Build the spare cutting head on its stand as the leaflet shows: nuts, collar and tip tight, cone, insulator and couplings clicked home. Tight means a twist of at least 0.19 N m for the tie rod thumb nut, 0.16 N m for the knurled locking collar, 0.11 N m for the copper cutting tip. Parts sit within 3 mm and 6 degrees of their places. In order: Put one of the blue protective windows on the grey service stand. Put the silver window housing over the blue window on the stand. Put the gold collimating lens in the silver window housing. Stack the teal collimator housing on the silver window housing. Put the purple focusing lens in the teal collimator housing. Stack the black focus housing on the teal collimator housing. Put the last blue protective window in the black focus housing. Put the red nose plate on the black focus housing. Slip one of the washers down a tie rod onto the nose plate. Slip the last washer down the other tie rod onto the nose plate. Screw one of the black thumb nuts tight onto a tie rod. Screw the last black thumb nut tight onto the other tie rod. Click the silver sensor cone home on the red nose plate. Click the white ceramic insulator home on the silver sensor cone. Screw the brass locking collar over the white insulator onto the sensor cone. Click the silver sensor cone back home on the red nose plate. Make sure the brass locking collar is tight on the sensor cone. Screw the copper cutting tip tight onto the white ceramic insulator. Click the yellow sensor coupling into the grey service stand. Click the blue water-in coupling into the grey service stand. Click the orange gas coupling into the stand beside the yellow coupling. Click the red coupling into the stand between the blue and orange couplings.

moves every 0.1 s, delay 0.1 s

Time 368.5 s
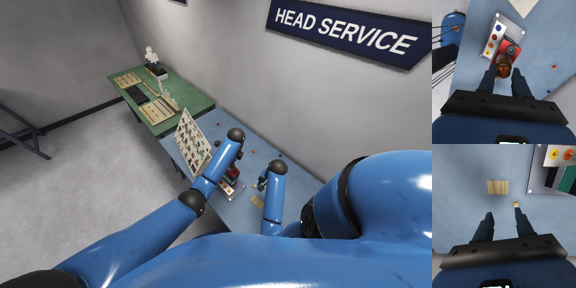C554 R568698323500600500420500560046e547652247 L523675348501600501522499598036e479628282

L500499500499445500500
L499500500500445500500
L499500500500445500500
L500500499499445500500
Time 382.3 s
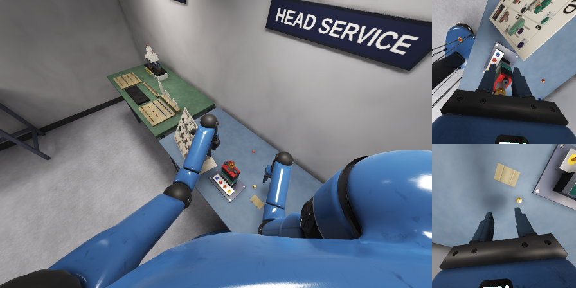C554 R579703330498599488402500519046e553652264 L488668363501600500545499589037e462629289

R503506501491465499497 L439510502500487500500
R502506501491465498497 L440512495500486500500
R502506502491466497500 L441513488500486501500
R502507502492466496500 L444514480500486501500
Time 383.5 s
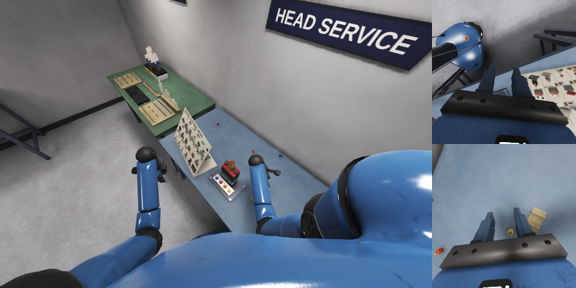C554 R581712335553585493487500401043e550652258 L426687325501600501484499599037e441651246

R496506506501465491500 L492516440499489501500
R494506506502465491500 L495517441499490500500
R493507506504466492500 L498517445499492500500
R489509505505469493500 L500517456499494500500
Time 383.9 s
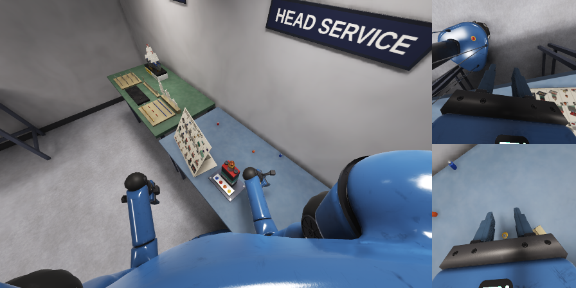C554 R579714338560576525539499408043e551651244 L422694299501600501468500595037e448652222

R486512504504474494500 L501515470500496500500
R481517502503485497500 L501509486
R479520500 L500503497
R483517499
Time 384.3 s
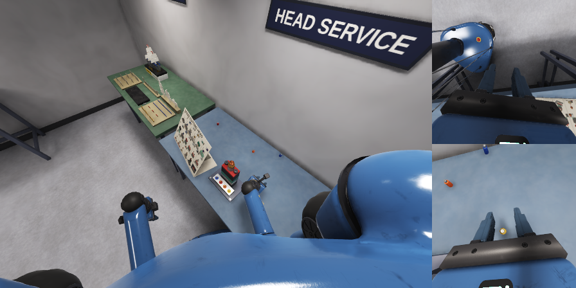C553 R571720340554570546566500424043e553650240 L422699289501600501464499593037e452650215

R490512499
R496507499
hold
R500500499
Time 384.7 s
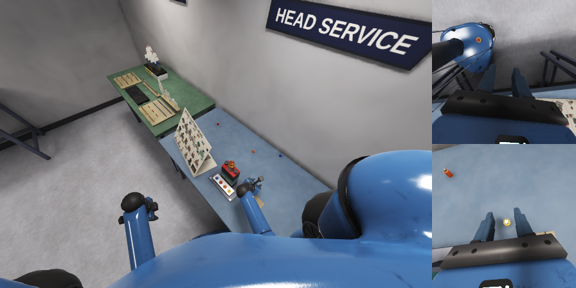C554 R568725339554570547565500424043e554651241 L422699288501600500464500593037e452650214

hold
hold
hold
hold
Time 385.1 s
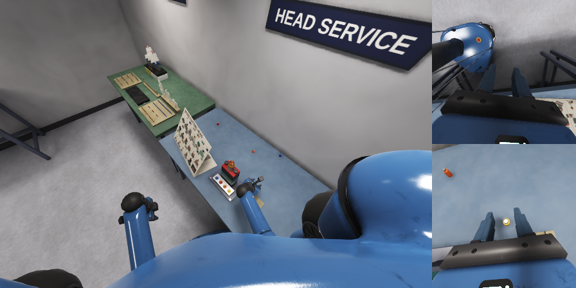C554 R567725339554571546565500424043e554651241 L422699288501600501464500593037e452650214

R501510500
R502519500499500500500
R501520500
R500517500500500500460
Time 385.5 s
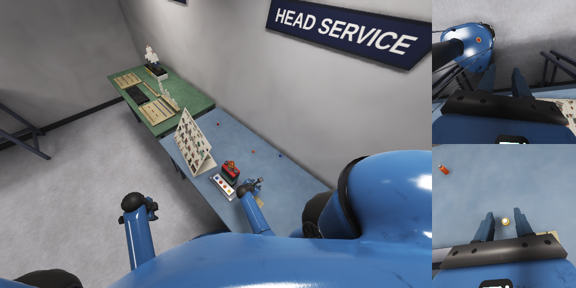C554 R568731339554571546565500424043e553651244 L422699288501600501464500593037e452650215

R500512500500499500460
R500507501500499500460
hold
R500500499500500500471
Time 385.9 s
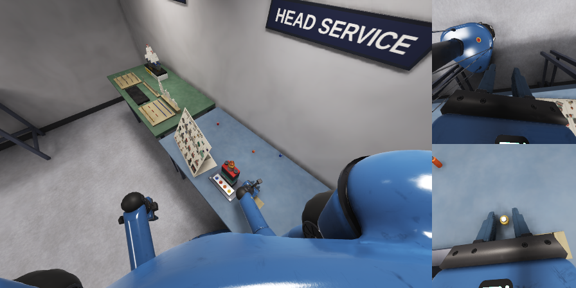C554 R568735339553571546566500425022e552651246 L422699288501600501464500593037e452650214

hold
hold
hold
R500493500
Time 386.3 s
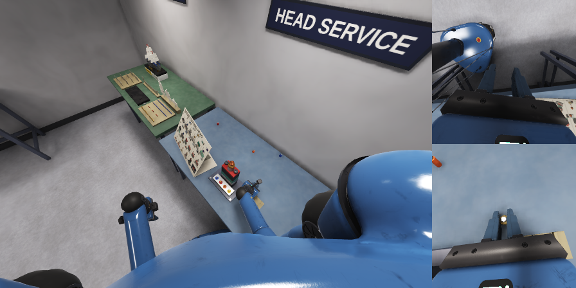C554 R568735339553571546566500425016e552651246 L422699288501600501464500593037e452650214

R499485499
R497479492
R492474484
R483473472
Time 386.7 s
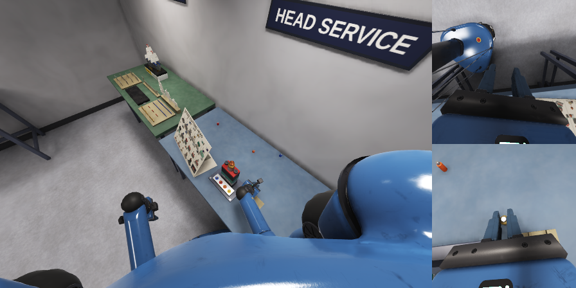C554 R566726335553571546566500425016e555650239 L422699288501600500464500593037e452650214

R473476464500501500500
R465480465
R460485470
R452489480
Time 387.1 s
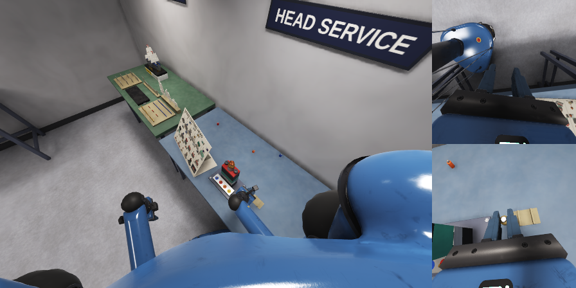C553 R551717321554570546566500424016e567648236 L422699288501600501464500593037e452650215

R445492489
R444495500
R448499509
R457504514
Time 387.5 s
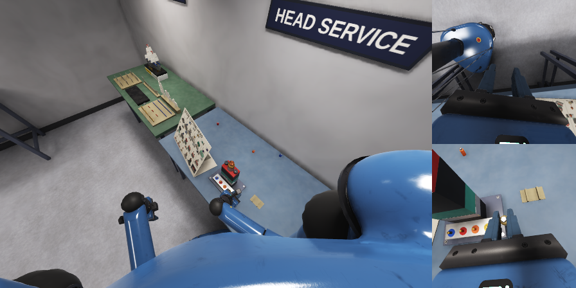C554 R526715321554571546565500424016e560651249 L422699288501600500464500593037e452650214

R468507514
R480508510
R490509506
R496506503
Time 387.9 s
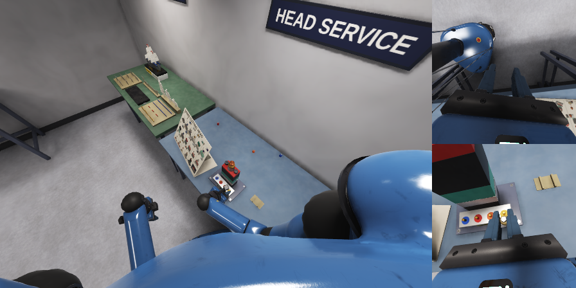C554 R518718324554571546565499424016e550652256 L422699288501600501464500593037e452650214

R499502501
hold
hold
R500500500
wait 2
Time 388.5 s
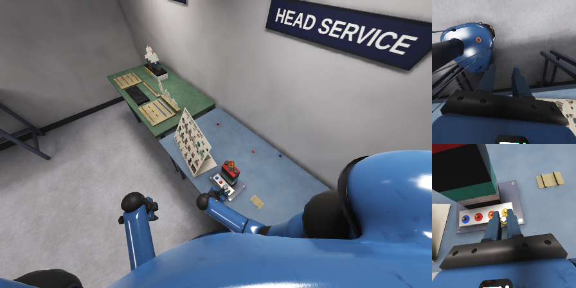C554 R518719325554571546565500424016e550652256 L422699288501600501464500593037e452650214

R505501503
R510502507
R511504509501500500500
R511506509
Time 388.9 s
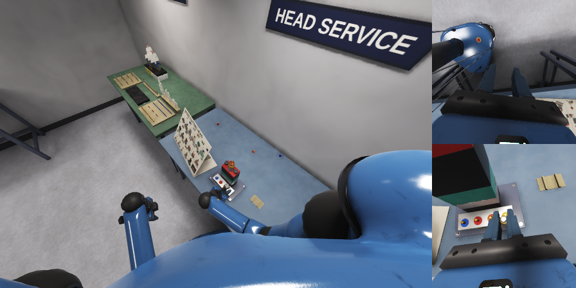C554 R521720327554571546565500424016e551652256 L422699288501600501464500593037e452650214

R509506506
R505505504
R502503502
R501502500
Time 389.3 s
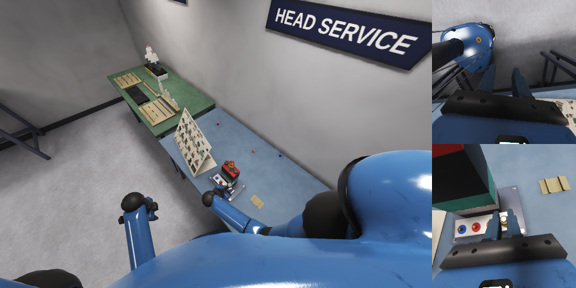C554 R524723329554570546565500424016e551652256 L422699288501600501464500593037e452650214

R500503500
R500504500
R499504500
R500503500
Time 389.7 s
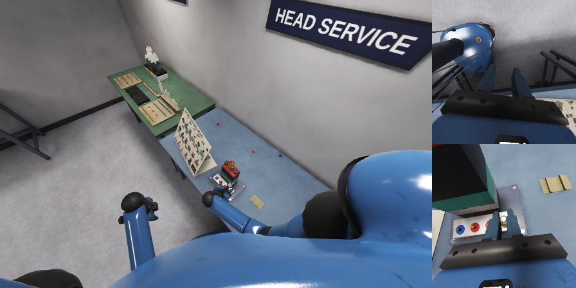C554 R524724329554570546565500424016e550652256 L422699288501600501464500593037e452650214

R500502500
hold
hold
R500503500
R500506500
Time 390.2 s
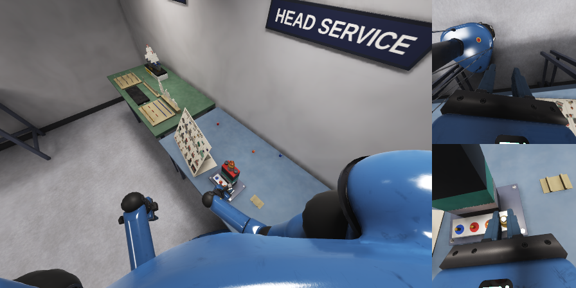C554 R524725329554570547565500424016e550652257 L422699288501600501464500593037e452650215

R500507500
R500508500
R500509500
R500510500
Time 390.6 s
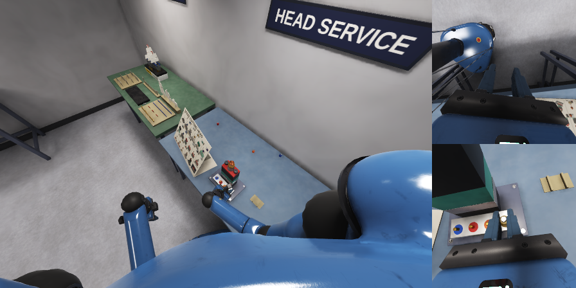C553 R524726330554570547565500424016e549652258 L422699289501600501464500593037e452650215

R500507500
hold
R500503500
R500500500
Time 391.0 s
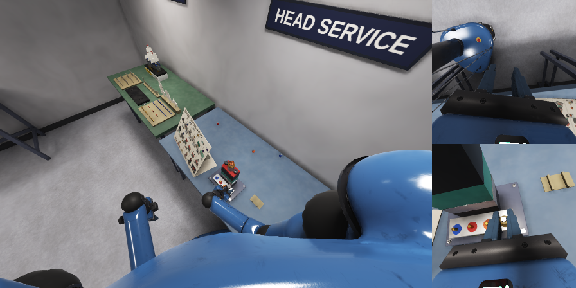C553 R524727330554570547565500424016e549652258 L422699288501600501464500593037e452650215

R500499500
R500498500
hold
hold
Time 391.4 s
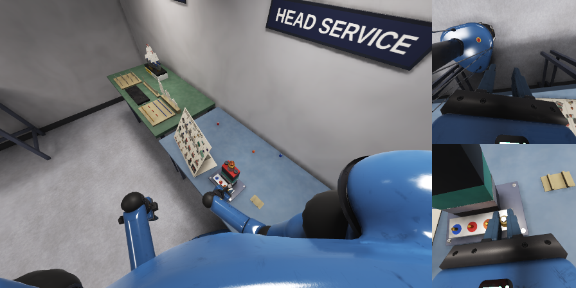C554 R524727329554571546565500424016e549652257 L422699288501600500464500593037e452650214

hold
R500502500
R500505500
R500506500
hold
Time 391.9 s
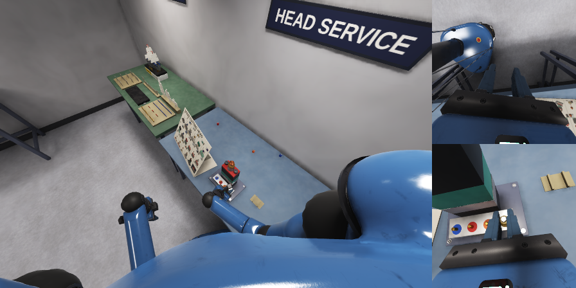C553 R524727330554570547565500424016e549652258 L422699289501600501464500593037e452650215

R500504500
R500503500499500501510
hold
R500502500
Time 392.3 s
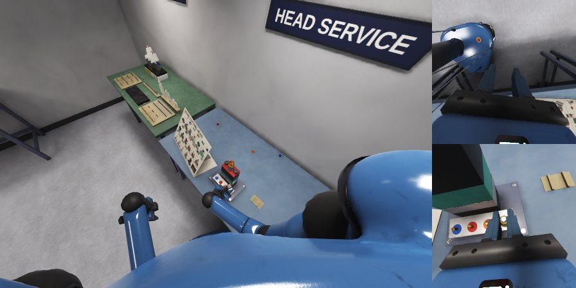C554 R524727329554570547565500424017e549652257 L422699288501600501464500593037e452650214

hold
hold
hold
hold
R497496497
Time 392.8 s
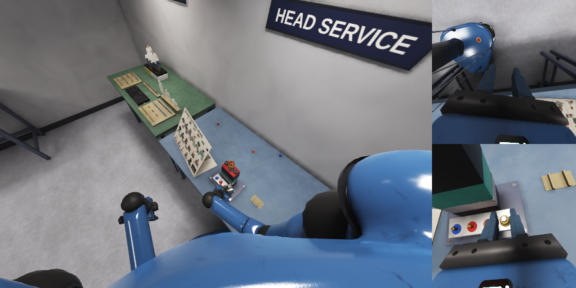C554 R524727329554570546565500424026e549652257 L422699288501600501464500593037e452650214

R493490494
R491482492
R491474491
R493462494
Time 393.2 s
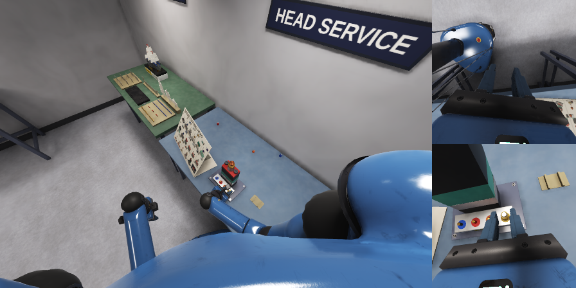C554 R520720326554571547565500424026e551652256 L422699288501600500464500593037e452650214

R497451498500499500500
R503445501
R507443504500499499500
R513444509500499499500
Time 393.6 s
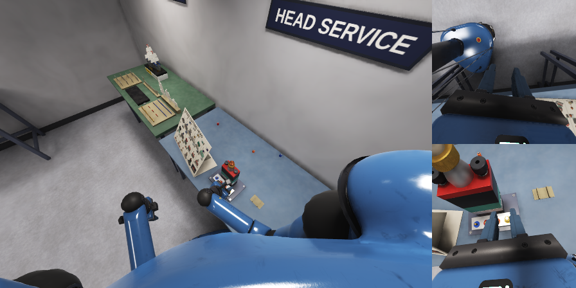C554 R521696326552571547567500426026e555652253 L422699288501600501464500593037e452650214

R519446513500499499500
R527452519500499499500
R534459524500498499504
R541468528
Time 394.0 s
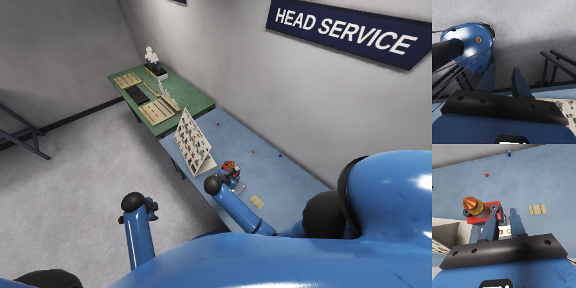C554 R532675334551571548569500427026e556652250 L422699288501600501464500593037e452650214

R545478532501498499508
R548487534501498499500
R549494534501498499504
R549500535501498499500
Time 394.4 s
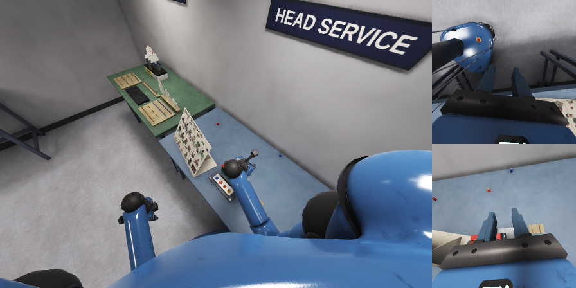C554 R555669350550571550571500430038e553652249 L422699288501600501464500593037e452650214

R549504535501498499503
R549508535501498500500
R549511534500498500500
R549513534500498499500
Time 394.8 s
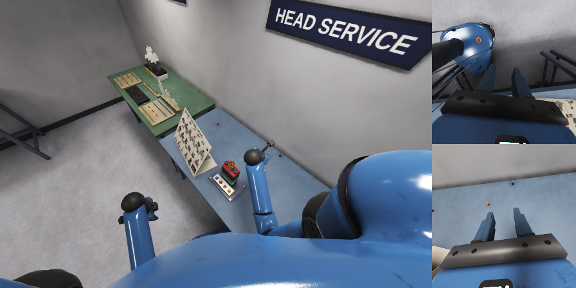C554 R574672363548571551573500431041e550652256 L422699288501600501464500593037e452650214

R548514534501498499500
R547516533501498500500
R548518533500498500500
R547520532500498499500
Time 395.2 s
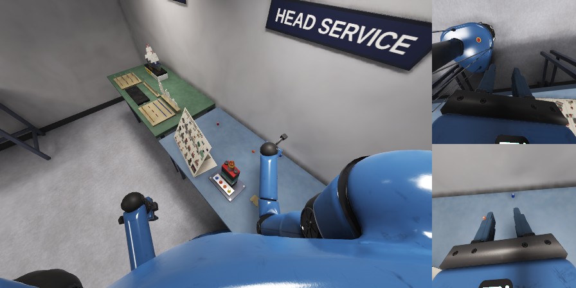C554 R595679378547571552575500434041e552651270 L422699288501600501464500593037e452650214

R546522532501498500500
R546523532501498500500
R545523531
R541523527500499500500
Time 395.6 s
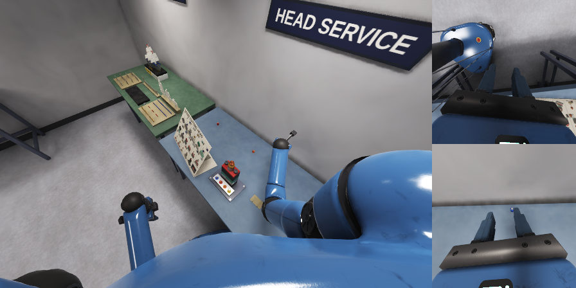C554 R615690392546571554577500436041e560647285 L422699288501600501464500593037e452650214

R535522523500499500500
R526519517
R518515511
R511511506
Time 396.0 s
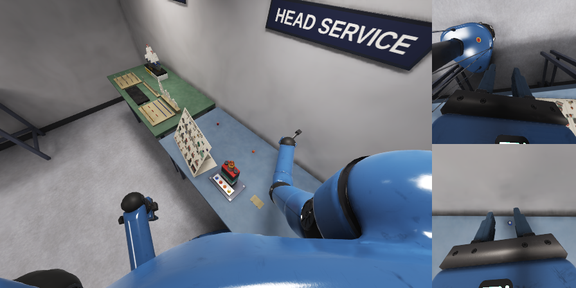C554 R627698400545571554577500436041e568641296 L422699288501600501464500593037e452650214

R506508503
R502505501500499500500
R501501501
hold
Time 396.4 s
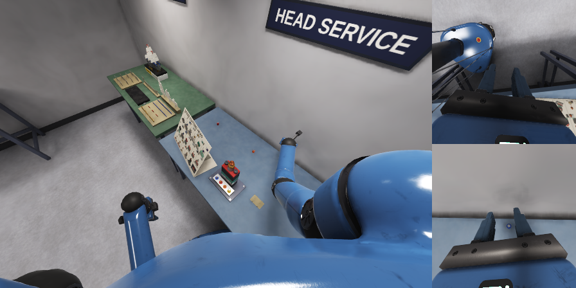C554 R628701401545571555578500437041e569639298 L422699288501600501464500593037e452650214

R500500500
hold
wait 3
R500502500 L500502500
R500507500e500508500 L500507500e500508500
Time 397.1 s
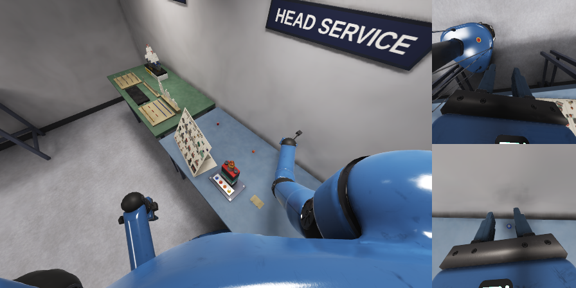C554 R628701401545571555578500437041e569639299 L422700288501600501464500593037e452650214

R500514500e500517499 L500515500e500516500
R500522499e500521500 L500521500e500521499
R500526500e501520502 L500525500e500520499
R500525500e501519502 L500525500e500520499
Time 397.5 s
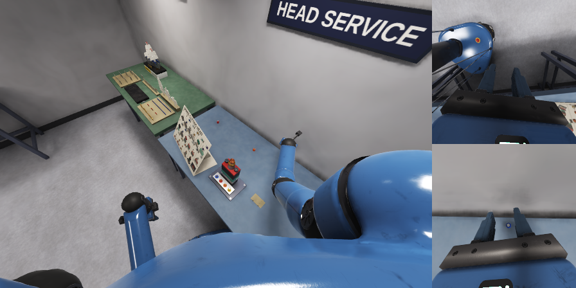C554 R628702401545571555578499437041e569639299 L422701288501600501464500593037e452650214

R500520500e500520500 L500521500e500520500
R500518500e500520500 L500519499e500520500
R500519500e500520500 L500518499e500520500
R500519500e500520500 L500519500e500520500
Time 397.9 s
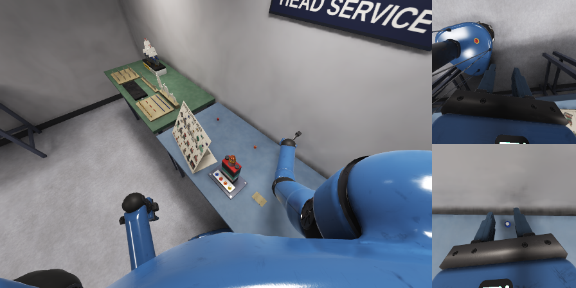C554 R628702401545571555578500437041e569639299 L422701288501600500464500593037e452650214

R500518500e500521499 L500519500e499520500
R500514500e499522498 L500514500e499520501
Re499514498 L500506500e499512501
hold
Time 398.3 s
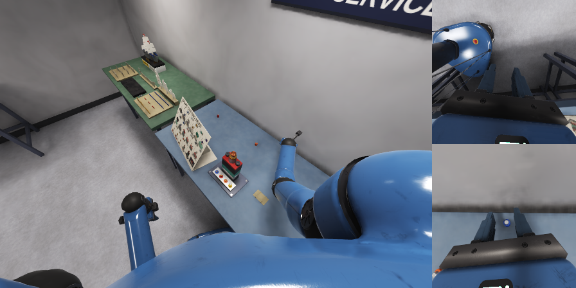C554 R628701401545571555578500437041e569640298 L422699288501600500464500593037e452650214

hold
hold
hold
R500510499
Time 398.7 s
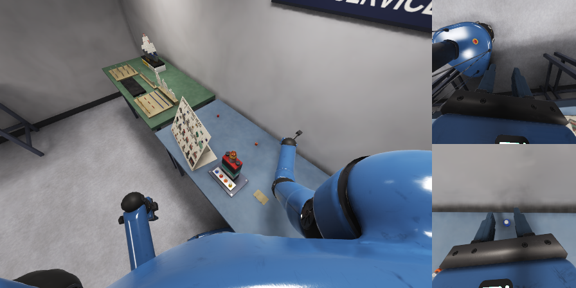C554 R628701401545571555578500437041e569639298 L422699288501600501464500593037e452650214

R501520499
R501521499
R500517499501500500460
R500512500501500500460
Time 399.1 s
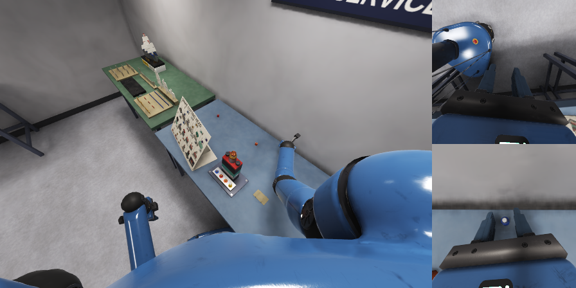C554 R628710400545571555578500437041e571638301 L422699288501600500464500593037e452650214

R500507500500500500460
hold
R500500499500500500467
hold
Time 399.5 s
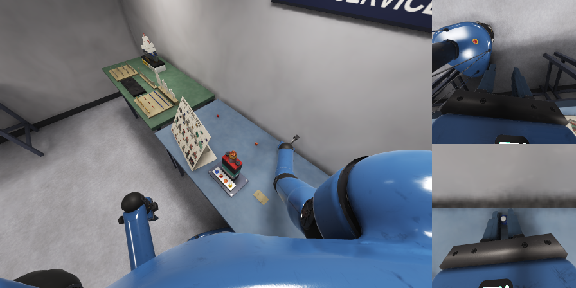C554 R629711400545571555578500437017e571637302 L422699288501600501464500593037e452650214

R500500500
hold
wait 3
R500495500
R500489499
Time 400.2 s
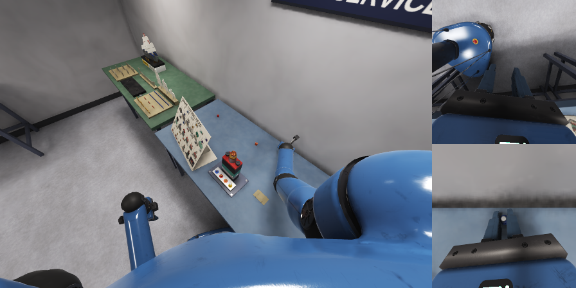C554 R629711400545571555578500437016e571637302 L422699288501600500464500593037e452650214

R498483497499501501500
R495479494498501502500
R485478486495502504500
R474480476491503506500
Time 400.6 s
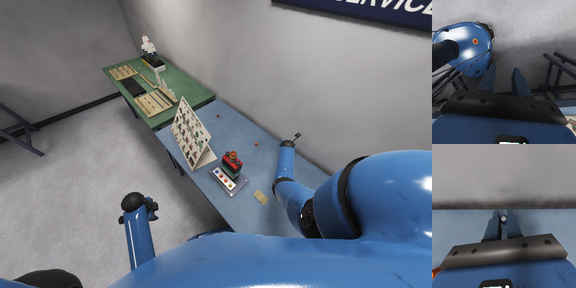C554 R627703398544573553577500436016e567641296 L422699288501600500464500593037e452650214

R463484467489504508500
R456487461489504509500
R453489458489504509500
R453490458489504508500
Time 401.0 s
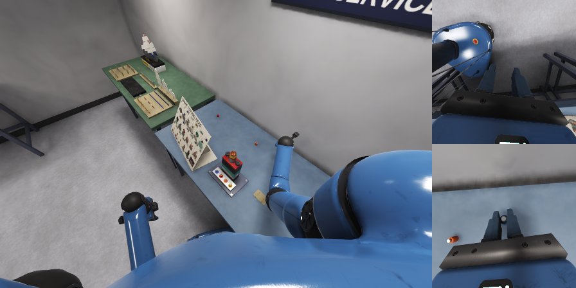C554 R610695383537585539573499432016e559647284 L422699288501600500464500593037e452650214

R454490458490504507500
R455490458491504506500
R455489457492503506500
R455488457493502505500
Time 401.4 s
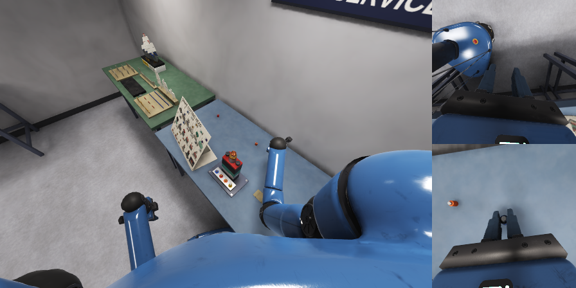C554 R589690365529592525570497428016e553651272 L422699288501600500464500593037e452650214

R456488457494501504500
R457487457495501503500
R457487457496500502500
R457487457497498502500
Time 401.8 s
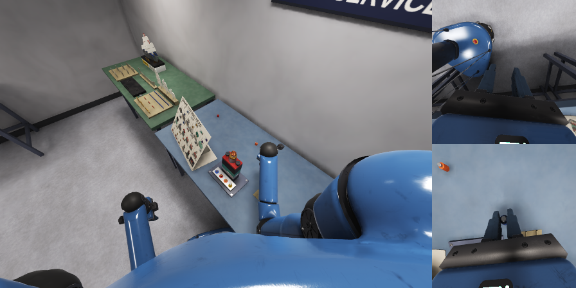C554 R569684346525595517569495428016e550652257 L422699288501600500464500593037e452650214

R457487458498495502500
R456488459500493502500
R454490461502490502500
R452494465503485501500
